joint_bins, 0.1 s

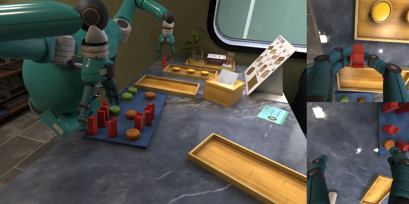R joints 116 121 -68 120 -68 96 120, 382 -419 187, 0 0 -100, 0 100 0, 126, tips 0 -75 146, 12 74 147, -12 74 147. L joints 93 134 -64 136 -68 74 28, 316 412 111, -2 0 -100, 100 0 -2, 19, tips 0 18 145, 12 -18 146, -12 -18 146. Torso joints 281. Base. Camera 667 -840 472, -28 84 -46, 94 33 4

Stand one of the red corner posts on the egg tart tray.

128 128 128 128 128 128 128 255 128 128 128 128 128 128 128 128 128 125 129 122 127 125 121 123 10 128 128 128 128 128 128 128 128 128 128 128 128 128
